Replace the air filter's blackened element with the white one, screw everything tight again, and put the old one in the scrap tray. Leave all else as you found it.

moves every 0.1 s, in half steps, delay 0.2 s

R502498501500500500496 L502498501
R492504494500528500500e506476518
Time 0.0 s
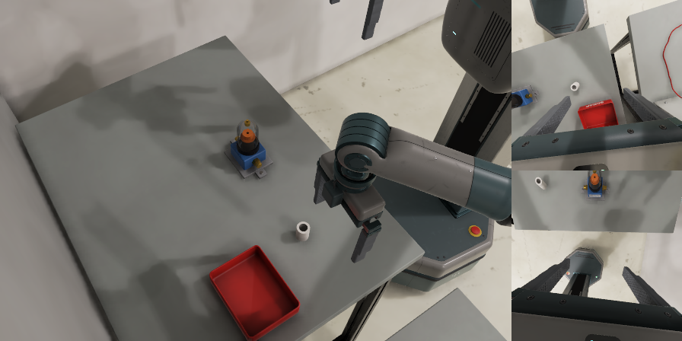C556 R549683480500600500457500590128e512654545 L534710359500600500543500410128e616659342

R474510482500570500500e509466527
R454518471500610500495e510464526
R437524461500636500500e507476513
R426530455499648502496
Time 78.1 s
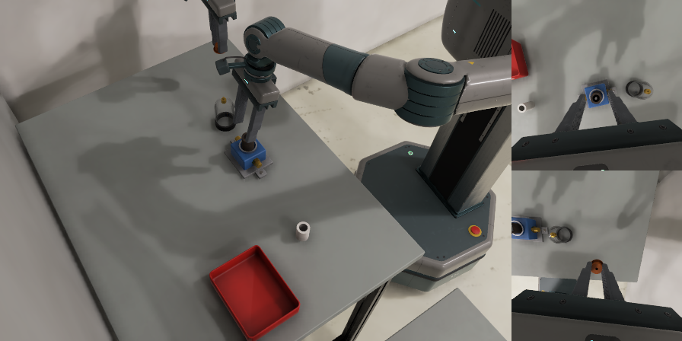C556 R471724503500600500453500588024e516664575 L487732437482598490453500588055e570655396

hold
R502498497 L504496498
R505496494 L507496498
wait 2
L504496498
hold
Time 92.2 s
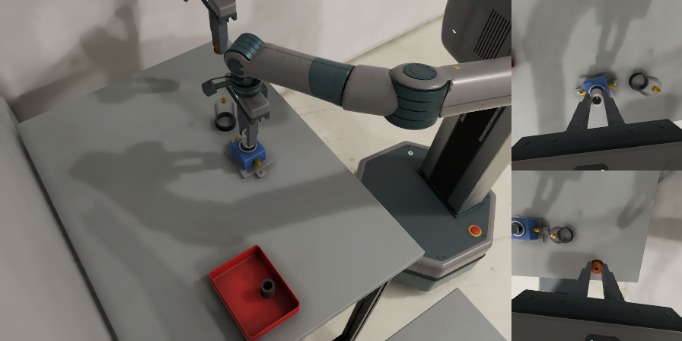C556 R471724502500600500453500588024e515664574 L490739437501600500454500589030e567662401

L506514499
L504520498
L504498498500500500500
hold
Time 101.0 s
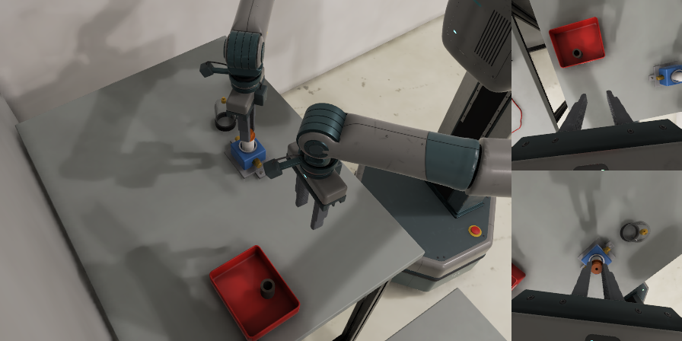C556 R489735437501600500542500591024e513668519 L521718372501600500454500589048e604650352

R499498502500648500500
R499498502500648500500
R500500500500648500500
R500500500500650500500
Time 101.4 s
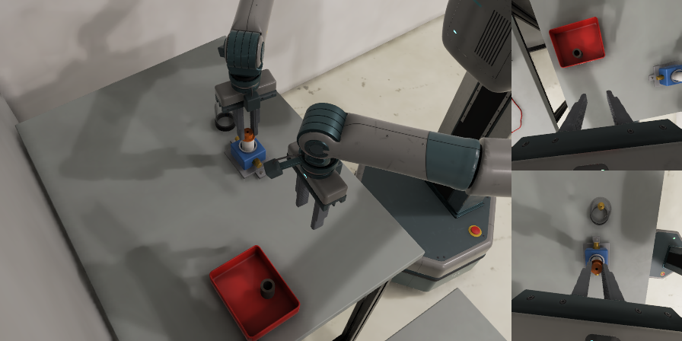C556 R490735438501600500596499530024e513667520 L521718372501600500454500589048e604650352

R500500500500650500500
R500500500500650500500
R500498500500648500500
R499498502500648500500
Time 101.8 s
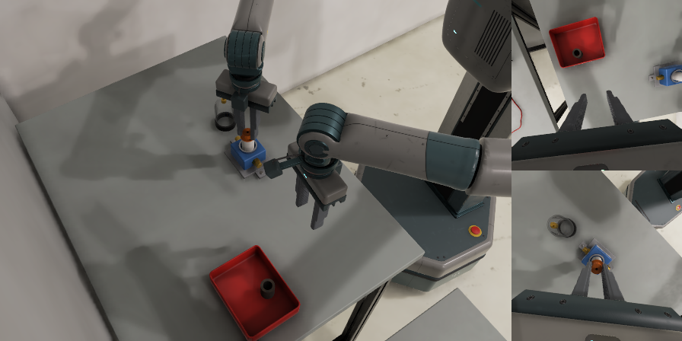C556 R490735437500600499591499458024e513666520 L521718372501600500454500589048e604650352

R497498500500648500500
R497496500500650500500e503486490
R496494502502650501500
R496492502502650501500
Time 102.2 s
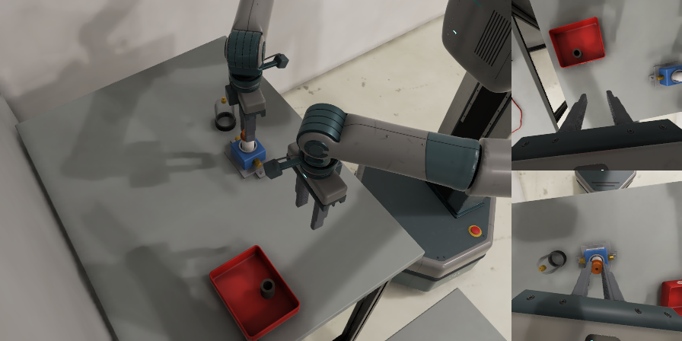C556 R490735437500600500520500402024e513665520 L521718372501600500454500589048e604650352

R495492503502648501500
R495490503502648501500
R495490503500648503500
R496490502502648501500
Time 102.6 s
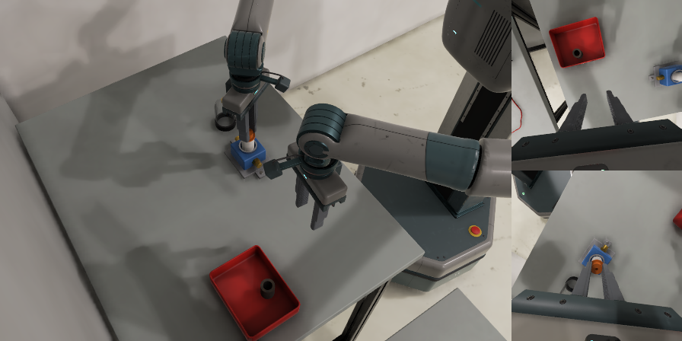C556 R490735437501600500441500420024e513663520 L521718371501600500454500589048e604650352

R498490503502616501500
R498490503502572501500
hold
hold
